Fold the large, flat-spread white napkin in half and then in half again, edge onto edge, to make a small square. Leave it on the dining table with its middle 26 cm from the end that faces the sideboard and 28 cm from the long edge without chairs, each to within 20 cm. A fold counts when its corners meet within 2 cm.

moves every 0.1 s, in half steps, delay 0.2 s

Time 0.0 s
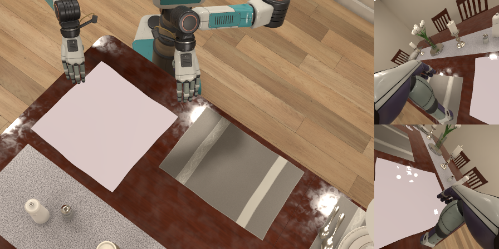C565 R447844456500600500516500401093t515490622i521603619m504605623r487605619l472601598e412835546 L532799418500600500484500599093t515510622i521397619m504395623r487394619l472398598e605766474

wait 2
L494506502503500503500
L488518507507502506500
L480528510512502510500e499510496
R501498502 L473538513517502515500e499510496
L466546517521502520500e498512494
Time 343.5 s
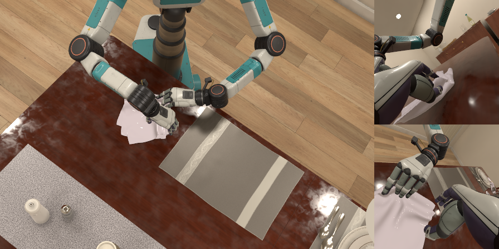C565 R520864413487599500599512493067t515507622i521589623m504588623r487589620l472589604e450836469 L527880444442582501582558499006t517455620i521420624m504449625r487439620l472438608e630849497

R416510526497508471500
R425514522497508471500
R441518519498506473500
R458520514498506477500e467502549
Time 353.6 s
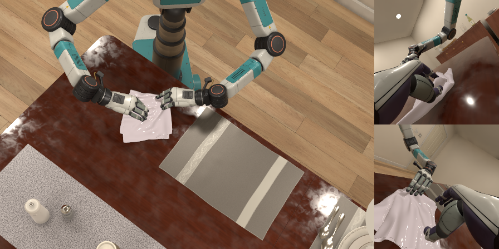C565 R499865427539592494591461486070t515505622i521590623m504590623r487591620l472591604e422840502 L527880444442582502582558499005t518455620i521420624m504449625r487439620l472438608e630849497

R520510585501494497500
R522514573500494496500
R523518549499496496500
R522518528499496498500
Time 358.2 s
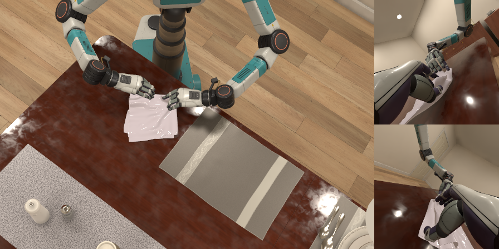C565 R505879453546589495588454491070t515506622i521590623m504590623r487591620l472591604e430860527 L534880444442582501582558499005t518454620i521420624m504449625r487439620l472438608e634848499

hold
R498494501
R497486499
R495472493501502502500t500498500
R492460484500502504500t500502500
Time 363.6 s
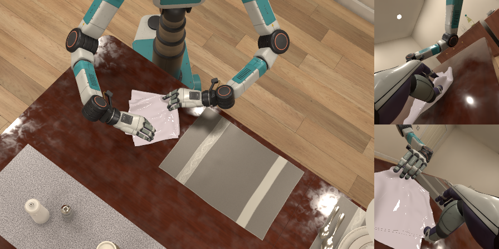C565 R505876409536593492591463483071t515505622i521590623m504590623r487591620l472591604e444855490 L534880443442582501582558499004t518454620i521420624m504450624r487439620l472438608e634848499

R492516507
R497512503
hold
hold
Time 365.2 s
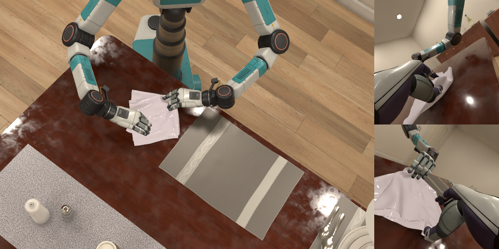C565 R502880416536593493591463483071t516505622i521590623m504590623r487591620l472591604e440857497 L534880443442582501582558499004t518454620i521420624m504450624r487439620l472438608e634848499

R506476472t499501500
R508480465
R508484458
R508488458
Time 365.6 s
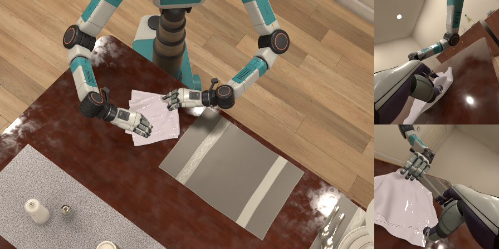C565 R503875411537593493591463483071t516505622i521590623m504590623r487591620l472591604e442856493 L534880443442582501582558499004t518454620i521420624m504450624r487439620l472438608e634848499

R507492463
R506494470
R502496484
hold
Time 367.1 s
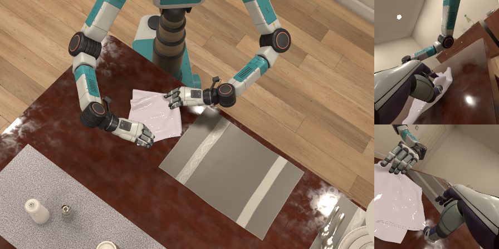C565 R505873401536593493591463483070t515505622i521590623m504590623r487591620l472591604e448852483 L535881446442582501582558499004t518454620i521420624m504450624r487439620l472438608e636848501

L505500509
L502500506
L501500502
hold
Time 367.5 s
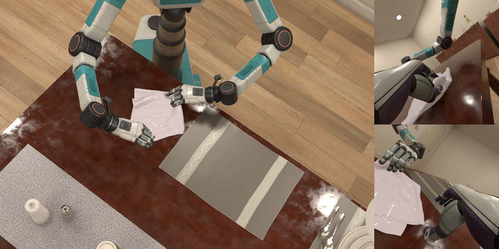C565 R505873401536593493591463483070t515505622i521590623m504590623r487591620l472591604e448852483 L537881448442582501582558499004t518454620i521420624m504450624r487439620l472438608e638848503

hold
R502500516
R505502535
R506510545
R506518545
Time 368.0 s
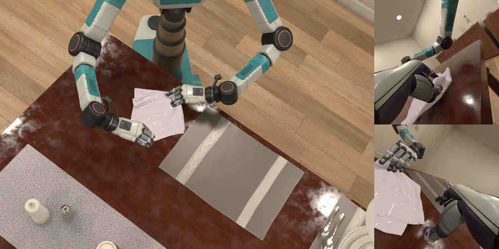C565 R505873402536593493591463483070t515505622i521590623m504590623r487591620l472591604e447853484 L537881448442582501582558499004t518454620i521420624m504450624r487439620l472438608e638848503

R505526535
R502526521
R501520508
R501514502
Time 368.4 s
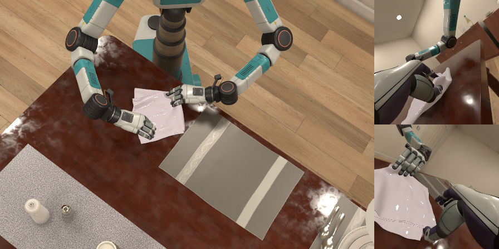C565 R506876411536593493591463483070t515505622i521590623m504590623r487591620l472591604e444856491 L537881448442582501582558499004t518454620i521420624m504450624r487439620l472438608e638848503

hold
R501502502
R504502500
R507502502
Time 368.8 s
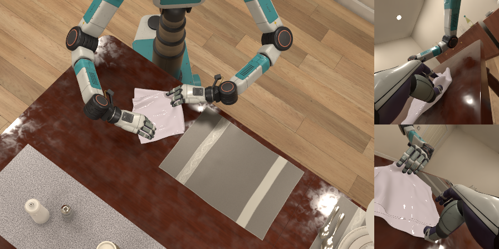C565 R506880412536593493591463483070t515506622i521590623m504590623r487591620l472591604e444858493 L537881448442582501582558499004t518454620i521420624m504450624r487439620l472438608e638848503

R511502500t500499501
R515502499
R516502498
R517504500
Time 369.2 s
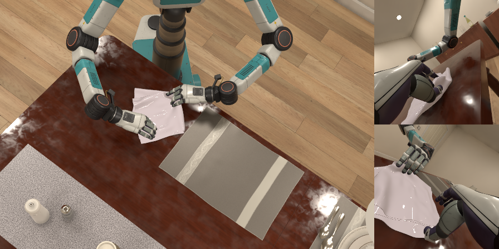C565 R508880412536593493591463483070t515505622i521590623m504590623r487591620l472591604e444858493 L537881448442582501582558499004t518454620i521420624m504450624r487439620l472438608e638848503

R515504501
R515504499
R515504499
R511504500
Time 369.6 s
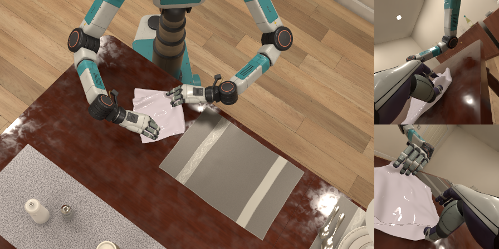C565 R511880412536593493591463483070t515505622i521590623m504590623r487591620l472591604e446858492 L537881448442582501582558499004t518454620i521420624m504450624r487439620l472438608e638848503

hold
R503502501
R503498501
R502494499
R500484494
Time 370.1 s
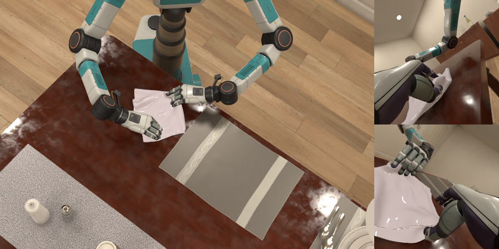C565 R513880412536593493591463483071t515505622i521590623m504590623r487591620l472591604e447858491 L537881448442582501582558499004t518454620i521420624m504450624r487439620l472438608e638848503

R497476486
R493474475
R489478466
R488482464
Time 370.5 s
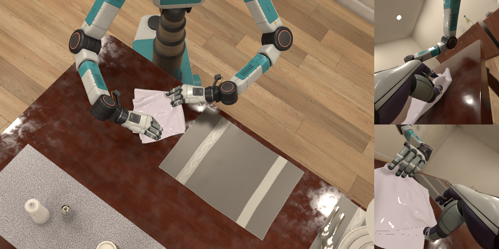C565 R513877410536593493591463483071t515505622i521590623m504590623r487591620l472591604e447857489 L537881448442582501582558499004t518454620i521420624m504450624r487439620l472438608e638848503

R490486463
R491492465
R491494471
R494496483
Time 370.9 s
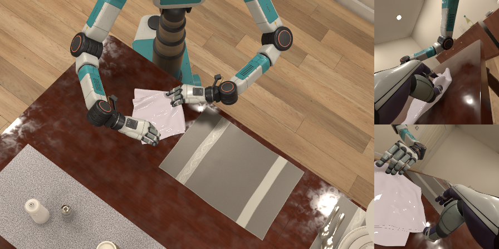C565 R510873402537593493591463483071t515505622i521590623m504590623r487591620l472591604e450854483 L537881448442582501582558499004t518454620i521420624m504450624r487439620l472438608e638848503

hold
hold
hold
Lt498499499i500501500m500503498r500499500l500498500
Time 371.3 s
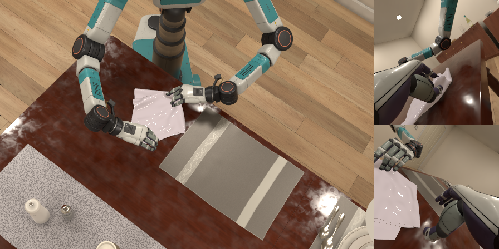C565 R509873398536593493591463483071t515505622i521590623m504590623r487591620l472591604e452852479 L537881448442582501582558499004t518454620i521420624m504450624r487439620l472438608e638848503

Lt497511502m500491500r500492500l500492500
L500498500t497524502i500502499m500477499r500488500l499487500
Lt497527502i500502499m500475499r500485500l499486499
Lm500486499l501490499
Lm500492499
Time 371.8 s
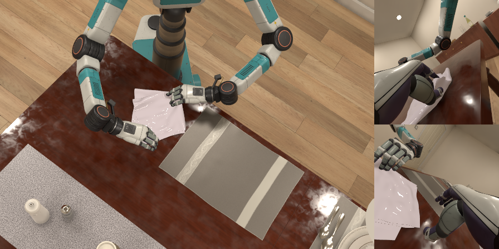C565 R509873398536593493591463483071t515505622i521590623m504590623r487591620l472591604e452852479 L537881448442582501582558499019t516464621i521421624m504440624r487432620l472430608e638848503

hold
L501500502t500504501
Lt500505501
hold
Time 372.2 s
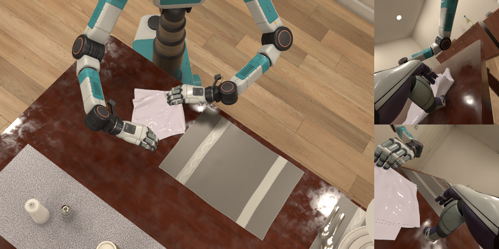C565 R509873398536593493591463483071t515505622i521590623m504590623r487591620l472591604e452852479 L537881448442582501582558499042t515480621i521423623m504423623r487422620l473420607e638848503

Lt501506500
L500498500
L504494500t501506501
L511492502t500505501
L520488501499500496500
L523480500499500492500t500501500
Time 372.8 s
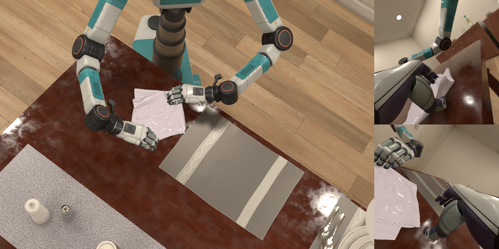C565 R509873398536593493591463483071t515505622i521590623m504590623r487591620l472591604e452852479 L538880448443582501582557499046t516483622i521423623m504422623r487422620l473420607e638848503

L522472500499500487500t500497500
L515468501500500483500e521454483
L506464500500500483500e517450476
L500460500500500483500
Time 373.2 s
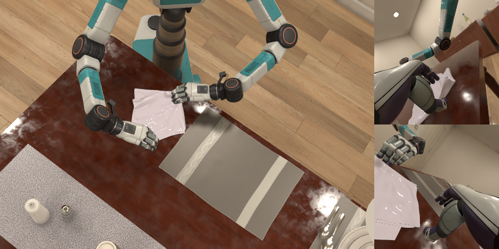C565 R509873398536593493591463483071t515505622i521590623m504590623r487591620l472591604e452852479 L543876448448585501585552498048t515485622i521423623m504422623r487422620l473420607e642843503

L496468501501500485500
hold
L498496501
hold
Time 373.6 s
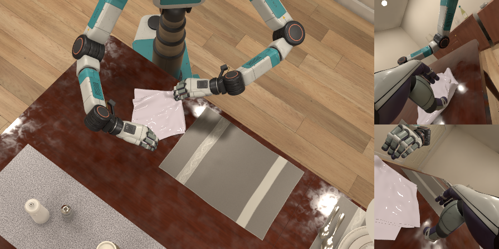C565 R509873398536593493591463483071t515505622i521590623m504590623r487591620l472591604e452852479 L544869448458591501591542499046t515483622i521423623m504422623r487422620l473420607e645834498

hold
R512500510
R526504518
R533514524
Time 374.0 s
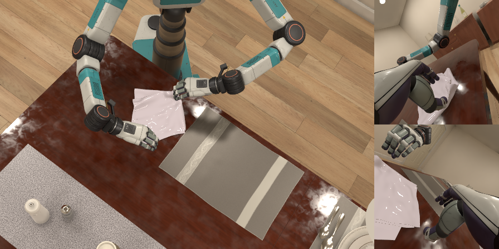C565 R509873398536593493591463483071t515505622i521590623m504590623r487591620l472591604e452852479 L543868448459591501591541499046t515483622i521423623m504422623r487422620l473420607e645833498

R533520524
R524526519
R514526509
R506520504
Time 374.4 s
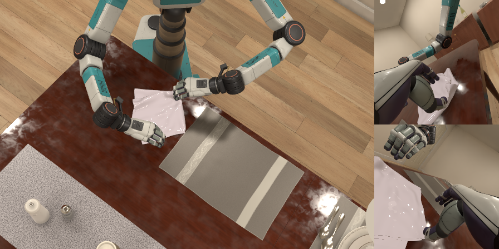C565 R516876403536593493591463483071t515505622i521590623m504590623r487591620l472591604e452855483 L543868448459591501591541499046t515483622i521423623m504422623r487422620l473420607e645833498

R501512502
hold
hold
R496504501t500500499
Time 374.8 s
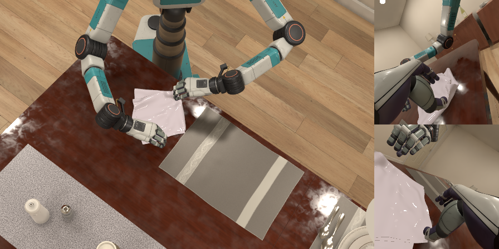C565 R517880404536593493591463483071t515505622i521590623m504590623r487591620l472591604e453857484 L543868448459591501591541499046t515483622i521423623m504422623r487422620l473420607e645833498

R490502502
R482502505
R481500505
R479500506
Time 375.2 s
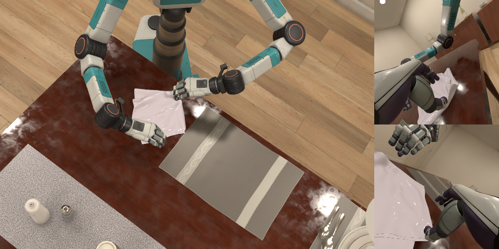C565 R516880404536593493591463483069t515506622i521590623m504590623r487591620l472591604e453857484 L543869448459591501591541499046t515483622i521423623m504422623r487422620l473420607e645833498

R479500506t500498500
R481500505t500497501
R481500507
R484500508
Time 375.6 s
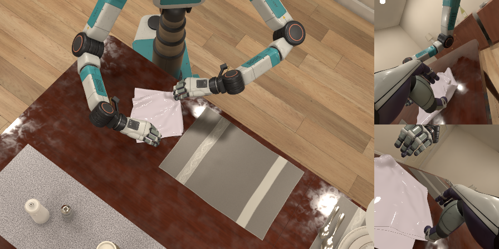C565 R511880405536593493591463483069t515507621i521590623m504590623r487591620l472591604e450857486 L543868448459591501591541499046t515483622i521423623m504422623r487422620l473420607e645833498

R488502507t500497500
Rt500496500
R498500501
R500496500t501495500
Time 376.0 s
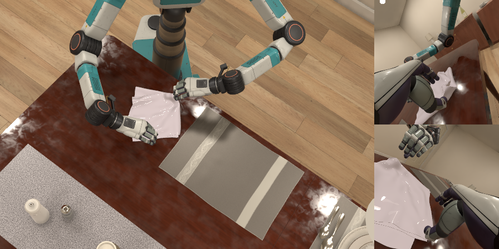C565 R508880407536593493591463483069t515507622i521590623m504590623r487591620l472591604e448857488 L543868448459591501591541499046t515483622i521423623m504422623r487422620l473420607e645833498

R499490498
R500480494
R500472489t500500499
R497472480t500502500
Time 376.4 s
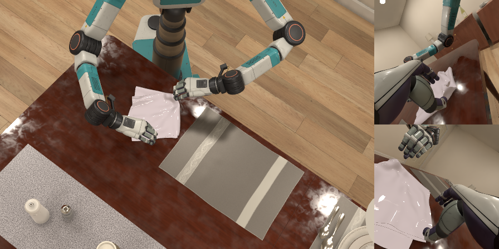C565 R508879406536593493591463483073t515503622i521590623m504590623r487591620l472591604e448856488 L543869448459591501591541499046t515483622i521423623m504422623r487422620l473420607e645833498

R495476470
R496482467
R496488472
R496494484
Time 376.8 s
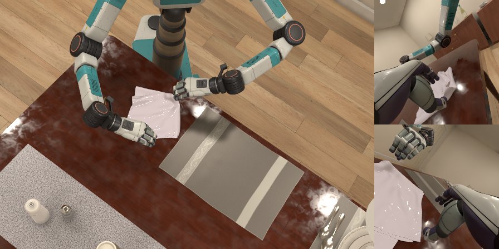C565 R507873401537593493591463483071t515504622i521590623m504590623r487591620l472591604e449853483 L543868448459591501591541499046t515483622i521423623m504422623r487422620l473420607e645833498

hold
hold
Lt500499500i500499500
Lt515494501i501490500m500496501r500499500
Lt540473494i502470494m500480501r500489500l499496499
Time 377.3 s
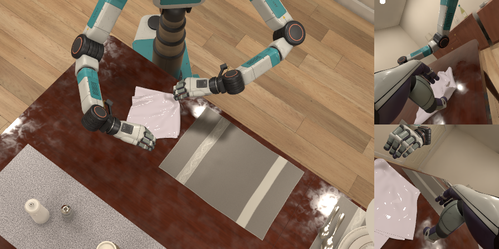C565 R507872398536593493591463483071t515504622i521590623m504590623r487591620l472591604e451851480 L543868448459591501591541499046t515483622i521423623m504422623r487422620l473420607e645833498

Lt550452479i504454483m500458496r498465494l496488497
Lt535437463i504454474m501445483r496451484l491472487
Lt500437456i503471479m501457480r496456478l490468480
Lt483458470m501477484l492475480
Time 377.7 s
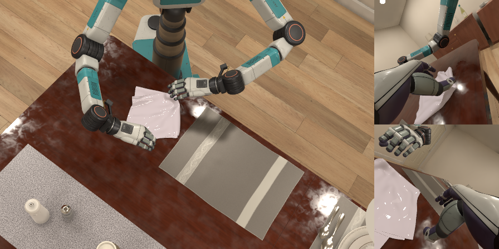C565 R507872398536593493591463483071t515504622i521590623m504590623r487591620l472591604e451851480 L543868448459591501591541499047t565448611i524383612m503390622r486397618l470412605e645833498

Lt489484489i501495495m500490491r499490491l497490491
Lt496500501i497507507m500499500r500495495
Lt498514510i492535523m499528517r500516512l500506505
Lt489527512i492565526m500582513r503562520l504534517
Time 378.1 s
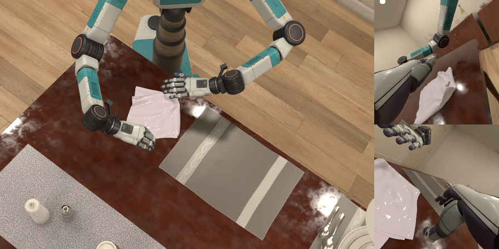C565 R507872398536593493591463483071t515504622i521590623m504590623r487591620l472591604e451851480 L543868448459591501591541499024t559398576i526363596m504356603r483363597l461383585e645833498

Lt478539507i495569514m502596485r506591499l512566508
Lt469541495i499551500m503571465r508580471l516571484
Lt478530493i501527496r501543467l511547472
Lt487517497i501510498r502516477l509519476
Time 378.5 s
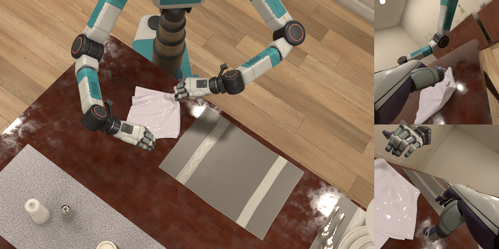C565 R507872398536593493591463483071t515504622i521590623m504590623r487591620l472591604e451851480 L543868448459591501591541499000t540431588i517433623m504448608r490441611l471435601e645833498

Lt495505498i500503499m500502496r502505489
R501498502 L498498501t499502499r501502494l503502495
R496498512 L482498503500498500500t498502499i500502499l501501498
R493498526e476504522 L462498502499496498500t499501499
